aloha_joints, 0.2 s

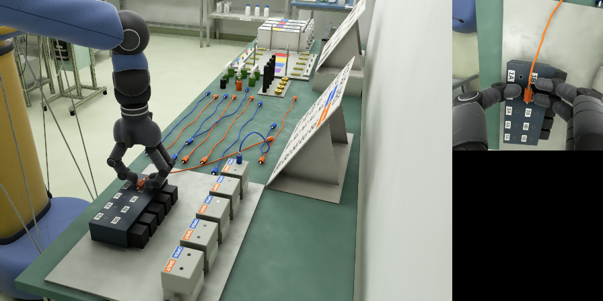R joints 84 56 -103 88 -72 -3 121, 778 -488 65, 1 0 -100, 100 3 1, 22, tips 0 -23 159, 15 21 160, -15 21 160. Torso joints 850. Camera 1176 -1233 622, -22 84 -49, 97 26 2
[1.466, 0.971, -1.793, 1.535, -1.251, -0.057, 2.106, 0.14, 0.000, -0.023, 0.159, 0.015, 0.021, 0.160, -0.015, 0.021, 0.160, 0.850]

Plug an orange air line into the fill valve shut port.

[1.466, 0.971, -1.793, 1.536, -1.251, -0.058, 2.107, 0.09, 0.000, -0.018, 0.159, 0.015, 0.016, 0.160, -0.015, 0.017, 0.160, 0.850]
